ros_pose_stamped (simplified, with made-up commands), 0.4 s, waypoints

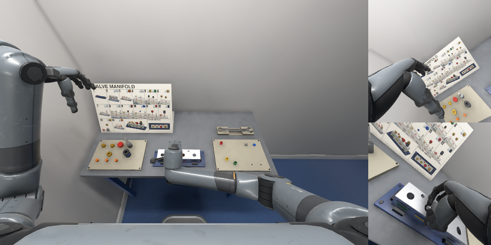R 454 60 55, -1 0 -100, 100 0 -1, 3, tips 17 31 107, 25 57 109, 6 45 64, -14 42 56. L 491 356 437, 0 0 -100, -100 0 0, 96, tips 17 13 122, 29 -106 123, 6 -107 125, -18 -107 121. Base. Head 0 52. Camera 126 0 752, 62 0 -78, 0 -100 0
right_pose: {position: {x: 0.4535, y: 0.0597, z: 0.0547}, orientation: {x: -0.706, y: -0.708, z: 0.003, w: 0.001}}
right_gripper: {position: 0.0032}
right_thumb: {thumb_x: 0.0166, thumb_y: 0.0311, thumb_z: 0.1072}
right_index: {index_x: 0.0248, index_y: 0.0567, index_z: 0.1090}
right_middle: {middle_x: 0.0056, middle_y: 0.0449, middle_z: 0.0642}
right_ring: {ring_x: -0.0135, ring_y: 0.0424, ring_z: 0.0565}
left_pose: {position: {x: 0.4913, y: 0.3555, z: 0.4367}, orientation: {x: 0.707, y: -0.707, z: 0.000, w: 0.000}}
left_gripper: {position: 0.0960}
left_thumb: {thumb_x: 0.0168, thumb_y: 0.0126, thumb_z: 0.1220}
left_index: {index_x: 0.0291, index_y: -0.1060, index_z: 0.1235}
left_middle: {middle_x: 0.0056, middle_y: -0.1069, middle_z: 0.1246}
left_ring: {ring_x: -0.0180, ring_y: -0.1070, ring_z: 0.1210}
base: {forward: 0.0000, left: 0.0000, turn_left: 0.000}
head: {pan: 0.000, tilt: 0.900}

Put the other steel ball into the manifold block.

right_pose: {position: {x: 0.4534, y: 0.0597, z: 0.0555}, orientation: {x: -0.707, y: -0.707, z: 0.001, w: 0.002}}
right_gripper: {position: 0.0068}
right_thumb: {thumb_x: 0.0162, thumb_y: 0.0283, thumb_z: 0.1073}
right_index: {index_x: 0.0248, index_y: 0.0596, index_z: 0.1090}
right_middle: {middle_x: 0.0056, middle_y: 0.0449, middle_z: 0.0641}
right_ring: {ring_x: -0.0135, ring_y: 0.0425, ring_z: 0.0564}
left_pose: {position: {x: 0.4914, y: 0.3558, z: 0.4367}, orientation: {x: 0.707, y: -0.707, z: 0.000, w: 0.000}}
head: {pan: 0.002, tilt: 0.900}
